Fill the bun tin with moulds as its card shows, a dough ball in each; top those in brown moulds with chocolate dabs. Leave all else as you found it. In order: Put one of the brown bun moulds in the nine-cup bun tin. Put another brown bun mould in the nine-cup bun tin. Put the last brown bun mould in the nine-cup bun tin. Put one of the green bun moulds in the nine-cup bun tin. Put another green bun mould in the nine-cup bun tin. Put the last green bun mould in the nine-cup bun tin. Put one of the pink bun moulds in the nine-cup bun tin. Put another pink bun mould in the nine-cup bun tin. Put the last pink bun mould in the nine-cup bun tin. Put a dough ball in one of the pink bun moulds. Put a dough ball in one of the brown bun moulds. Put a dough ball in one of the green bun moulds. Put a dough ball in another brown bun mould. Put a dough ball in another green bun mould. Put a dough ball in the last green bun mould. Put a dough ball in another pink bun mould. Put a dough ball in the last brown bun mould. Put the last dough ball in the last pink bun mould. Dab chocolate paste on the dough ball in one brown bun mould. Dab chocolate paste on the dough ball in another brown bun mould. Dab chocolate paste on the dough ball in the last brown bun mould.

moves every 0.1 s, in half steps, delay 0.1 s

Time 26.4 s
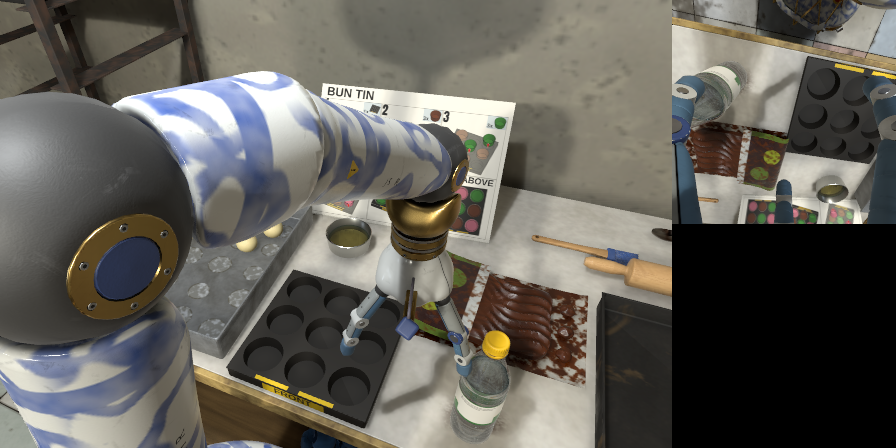C540 R521623344500600499426500567142t500418647i571541647m429541647e474528286

hold
R500494500
R500480500e500482500
R500464500e500464500
R500454500e500456500
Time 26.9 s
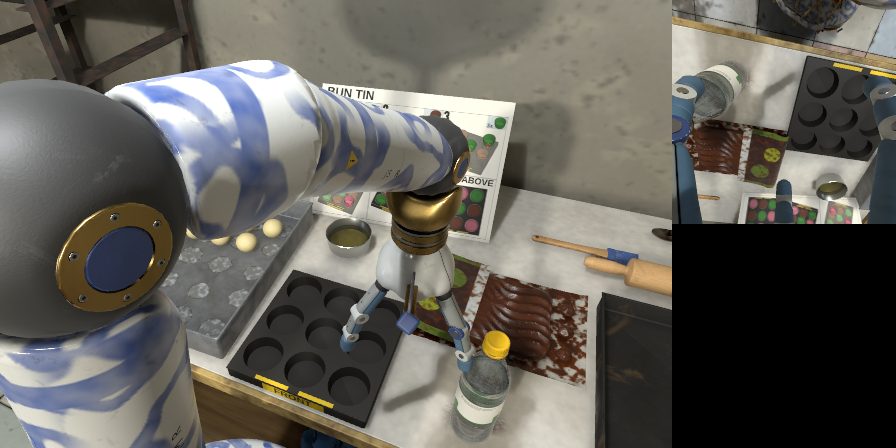C540 R521619344500600500426500568142t500418647i571541647m429541647e474526286

R500450500e499456497
R500452500e499458497
R500462500e500460500
R500476500e503464504
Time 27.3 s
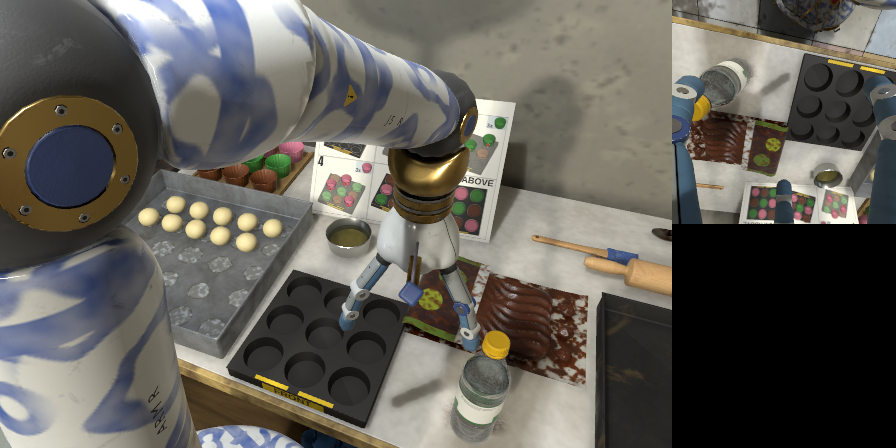C540 R521609344500600500426500568142t500418647i571541647m429541647e473517286

hold
hold
R500500500
hold
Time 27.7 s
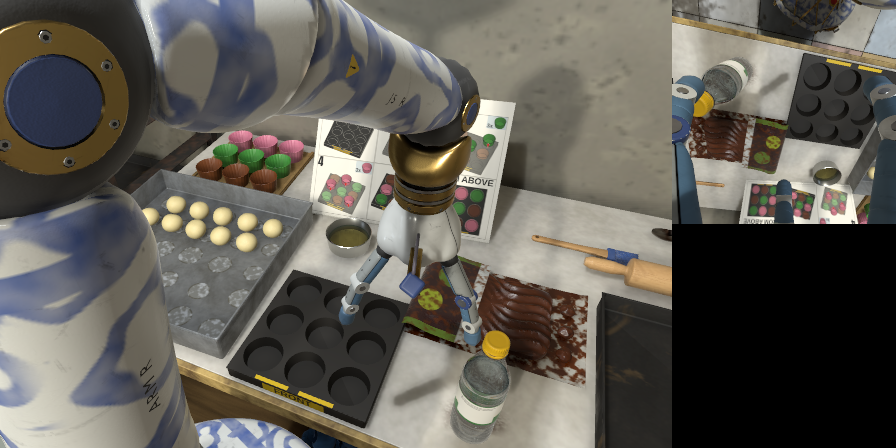C540 R521607344500600499426500568142t500418647i571541647m429541647e474512286

hold
B500501500
B500505502
B501512504
B501519507
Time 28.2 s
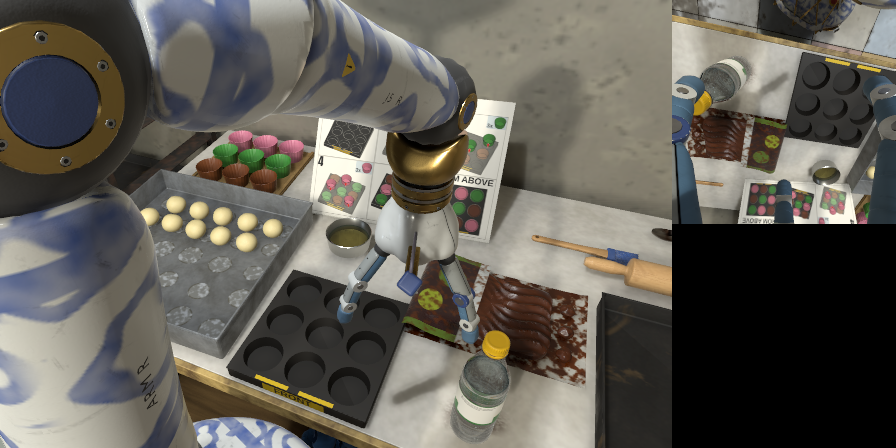C540 R520607345500600500426500567142t500418647i571541647m429541647e473512287

B501525509
B501531511
B501536513
B501541514
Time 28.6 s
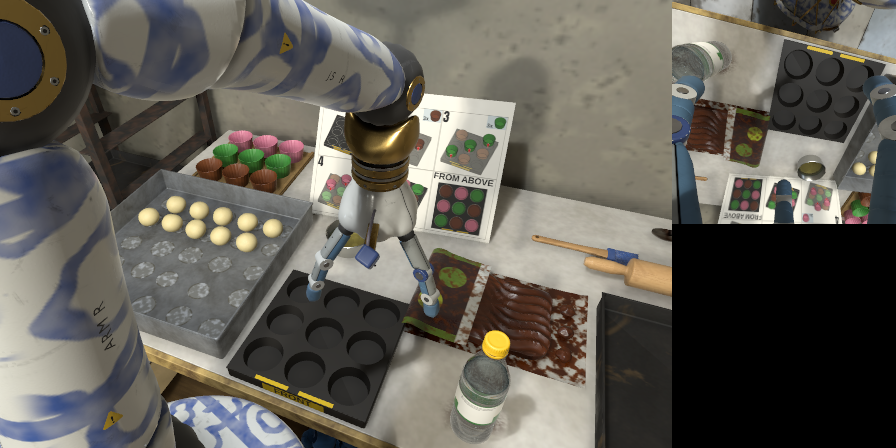C540 R509607355500600500424500565142t500418647i571541647m429541647e465512295

B502545516
B502548517
B501550518
B501553518
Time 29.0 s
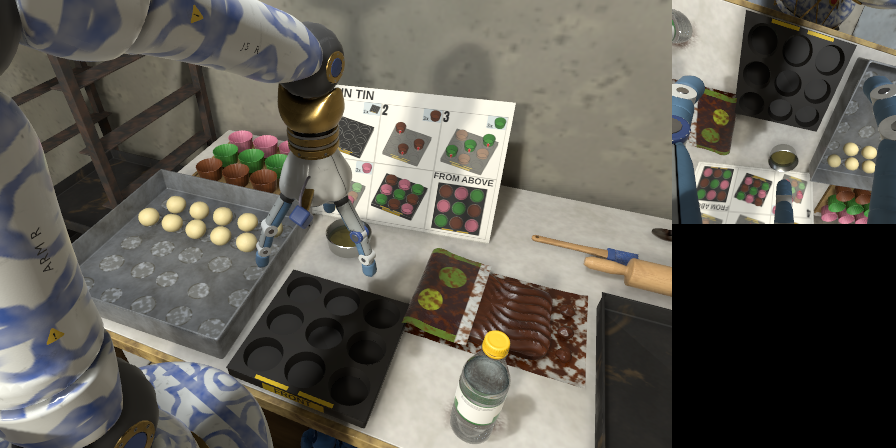C540 R490607372500600500421500561142t500418647i571541647m429541647e450512308

B502554519
B502553519
B502552518
B501550517
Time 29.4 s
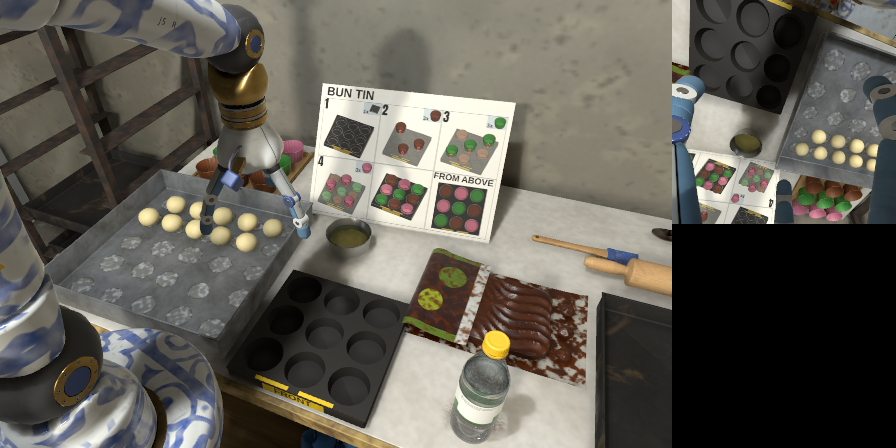C540 R467607389500600499418500557142t500418647i571541647m429541647e431512324

B501548517
B502544516
B502540514
B501534512
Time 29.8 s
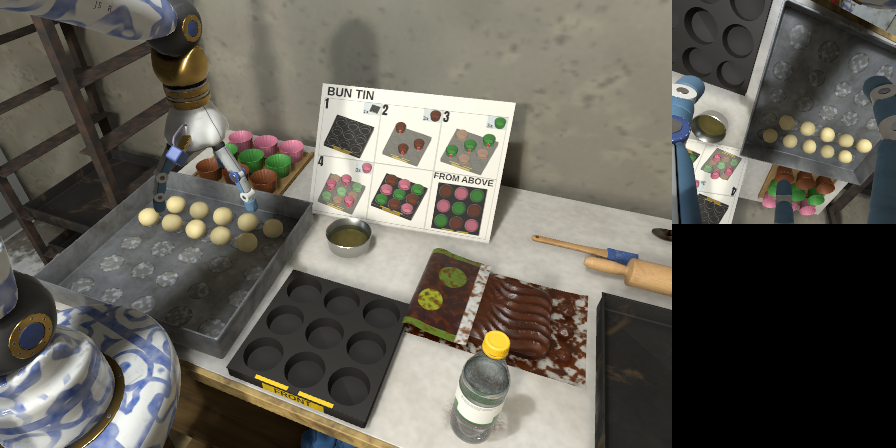C540 R446607404500600499415500552142t500418647i571541647m429541647e413512337

B501529510
B501524508
B501517506
B500510504
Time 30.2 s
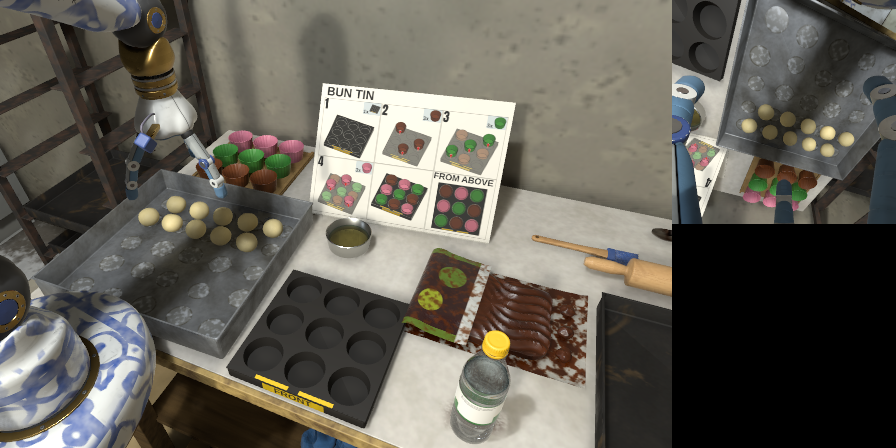C540 R433607412500600499413500550142t500418647i571541647m429541647e401512344

hold
B500501500
B500502500
hold
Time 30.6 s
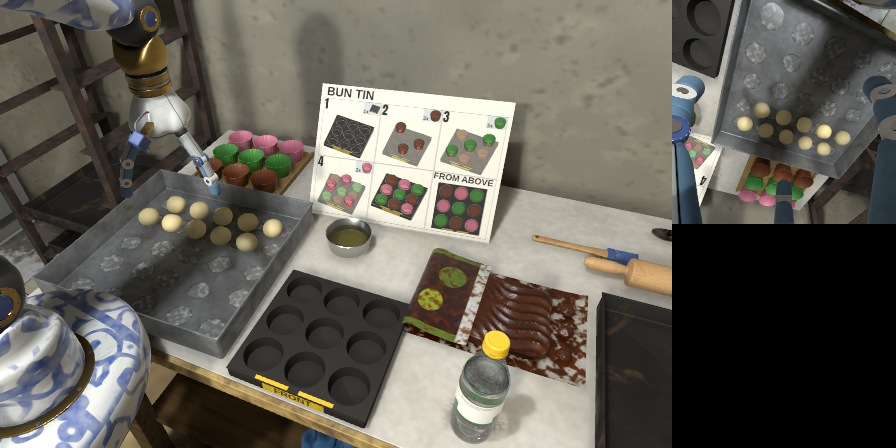C540 R432607412500600500413500550142t500418647i571541647m429541647e398512346

B500503501
B501504502
B501505502
B500506502
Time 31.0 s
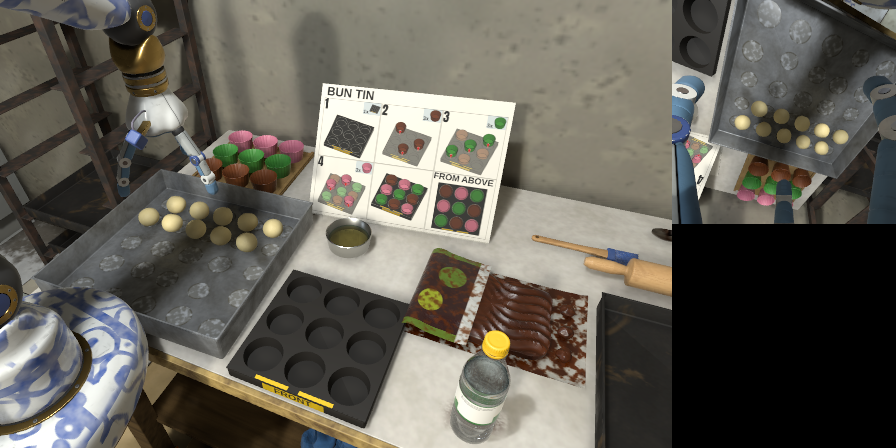C540 R430607414500600499413500549142t500418647i571541647m429541647e397512347

B500506502
B500507503
B500508503
B500509503
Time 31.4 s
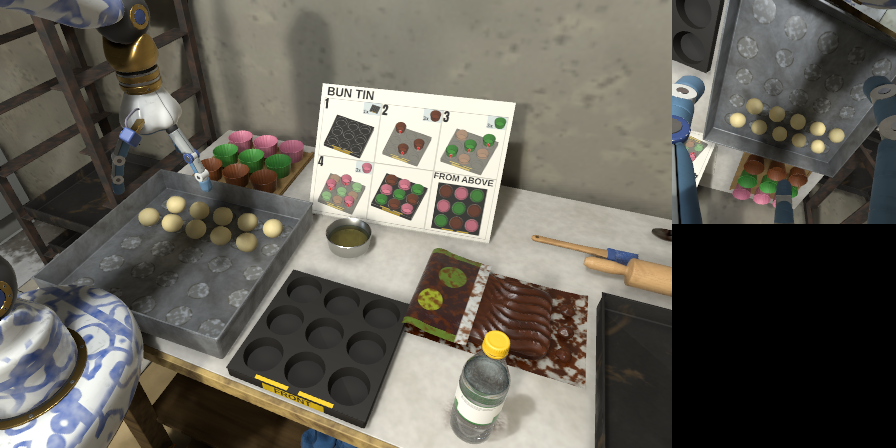C540 R427607415500600499413500549142t500418647i571541647m429541647e395512348

B501509503
B501509503
B500510504
B500511504
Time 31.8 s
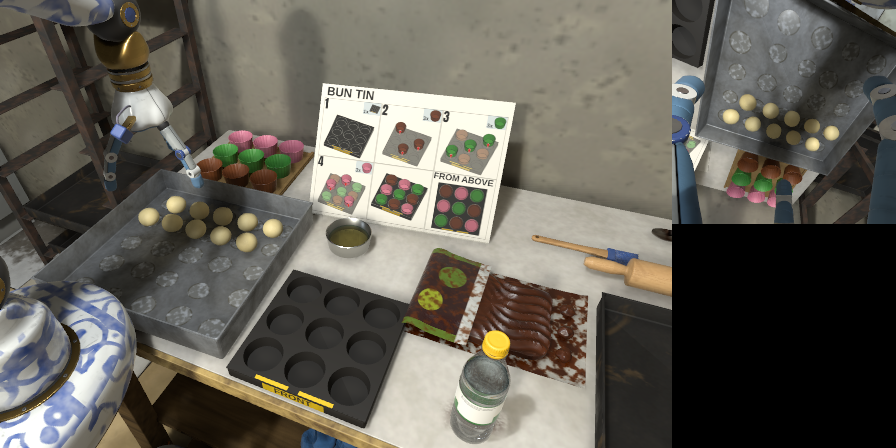C540 R423607418500600499412500548142t500418647i571541647m429541647e391512350

B501511503
B501510503
B500510504
B500511504
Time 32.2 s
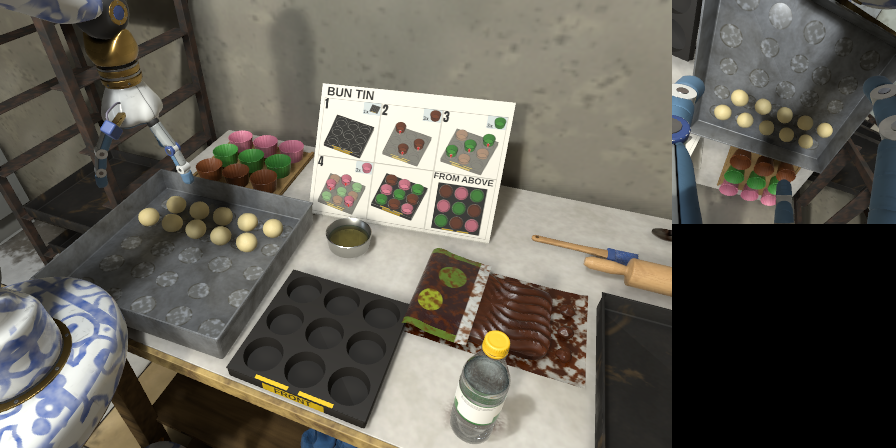C540 R418607421500600499412500547142t500418647i571541647m429541647e387512353

B501511504
B501511504
B500510504
B500510503
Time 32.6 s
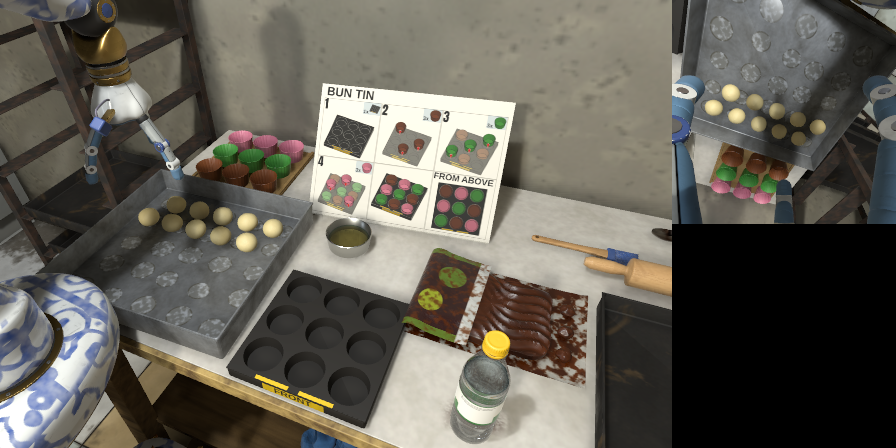C540 R412607424500600499411500546142t500418647i571541647m429541647e383512355

B500509503
B501509503
B501508503
B500508503
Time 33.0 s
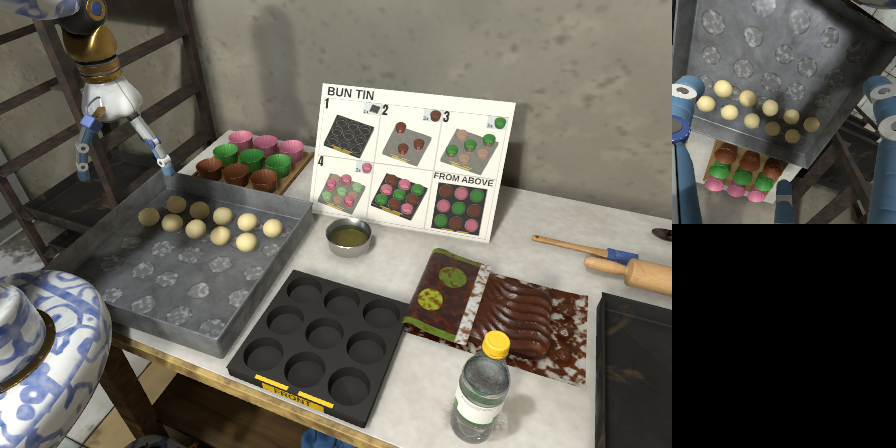C540 R408607426500600500411500545142t500418647i571541647m429541647e379512357

B500507503
B500506502
B500505502
B500505502
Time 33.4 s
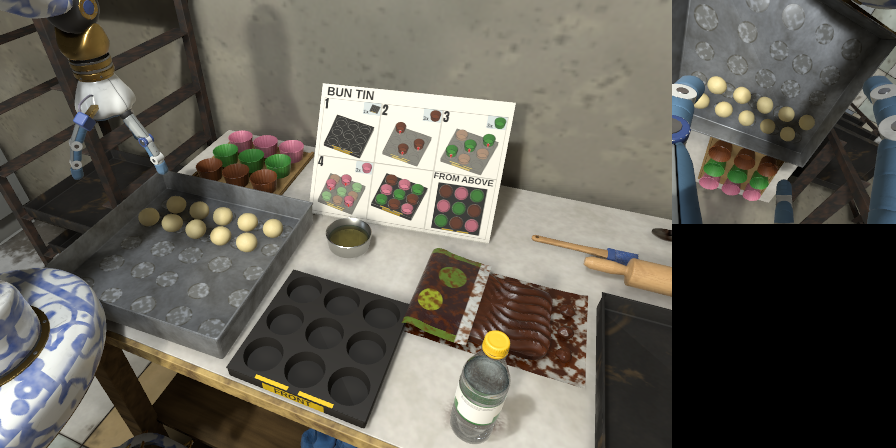C540 R405607428500600499410500544142t500418647i571541647m429541647e376512359

B501504501
B501503501
hold
B500501500
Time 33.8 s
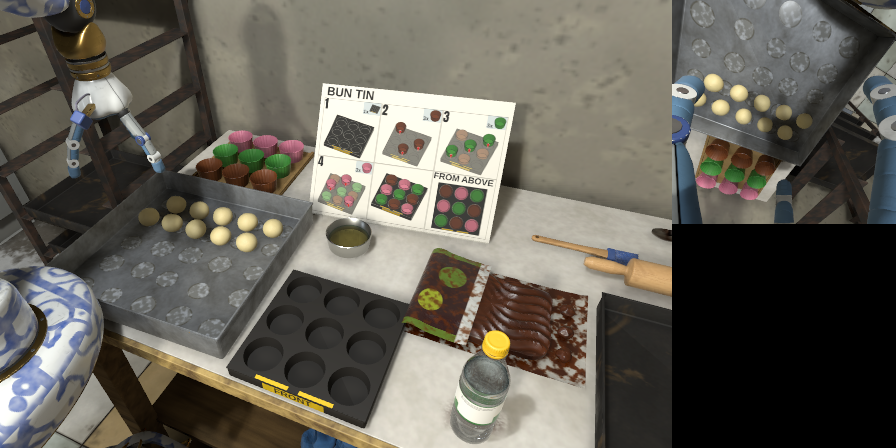C540 R403607429500600499410500544142t500418647i571541647m429541647e374512360

hold
hold
hold
hold
hold
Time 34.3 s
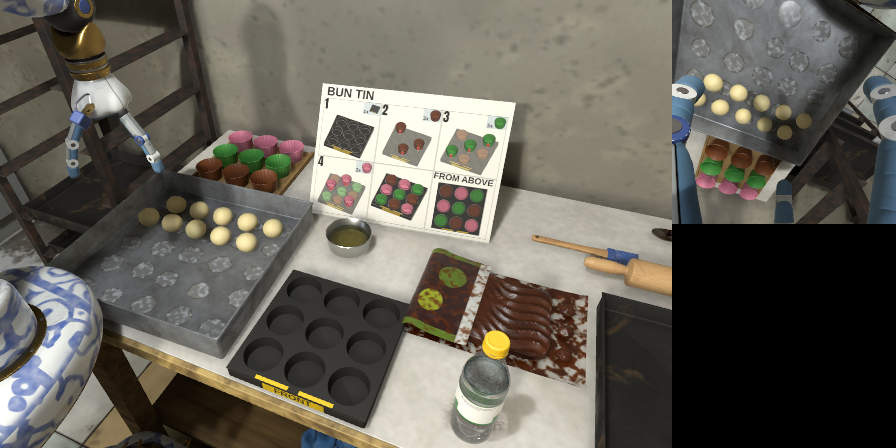C540 R403607429500600499410500544142t500418647i571541647m429541647e374512360

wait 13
R508500515t500503500i498499500m502499500
R516502530t500508500i493496500m507496500
R512504524t500512500i490494500m510494500
Rt500510500i491495500m509495500
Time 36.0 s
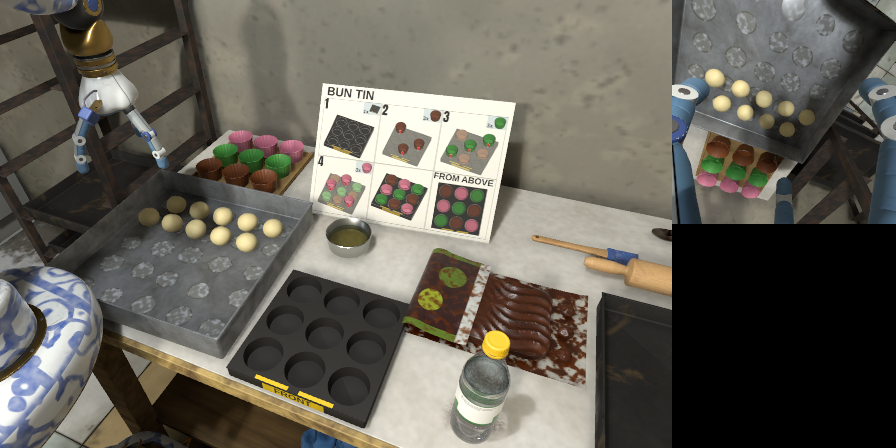C540 R405607433500600499410500544136t500424647i566538647m434538647e375513364

Rt500508500i491495500m509495500
R500498500t500506500i491495500m509495500
Rt500505500i491495500m509495500
R503500504t500506500i491495500m509495500
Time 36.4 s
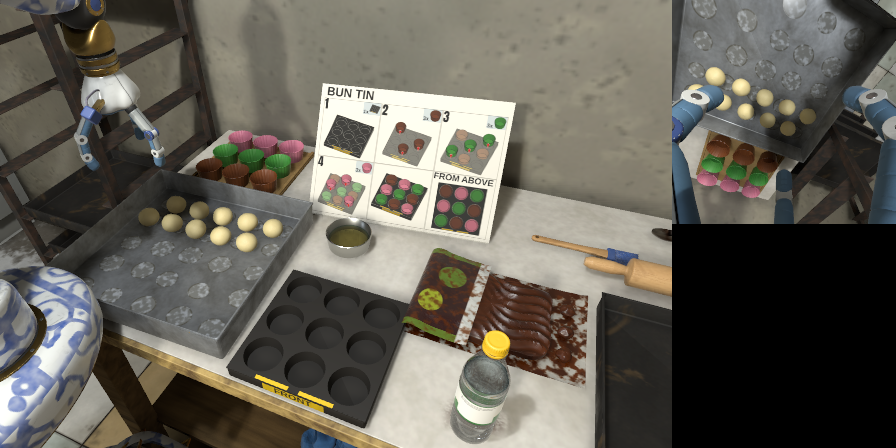C540 R405607433500600499410500544111t500435647i554531647m446531647e375513365

R508502515500504500500t500507500i491495500m509495500
R519506534502508501500t500507500i491494500m509494500
R531512554504512502500t500508500i490494500m509494500
R543520574504516502500t500508500i490494500m510494500
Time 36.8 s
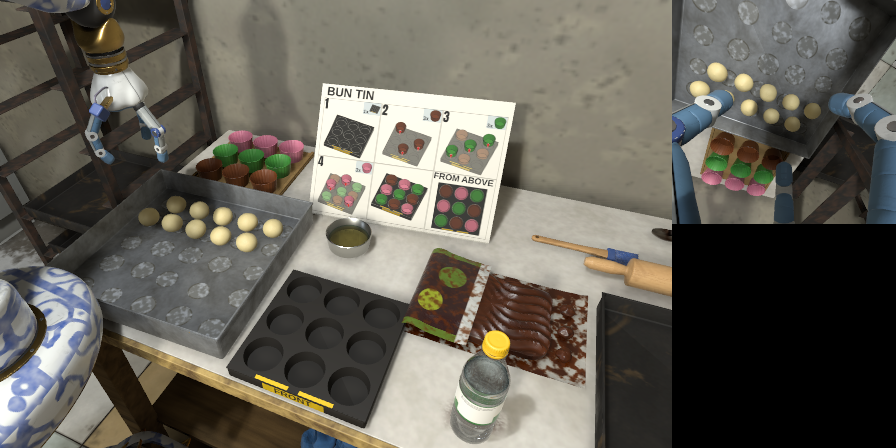C540 R408608438499600500412499547089t500443647i544525647m456525647e377514369

R553532590506520501500t500508500i490494500m510494500
R563544597508522502500t500508500i489494500m511494500e551544589
R572554601509526505500t500510500i489494500m511494500e566556592
R581568601511528505500t500512499i488494499m512494499e571570590
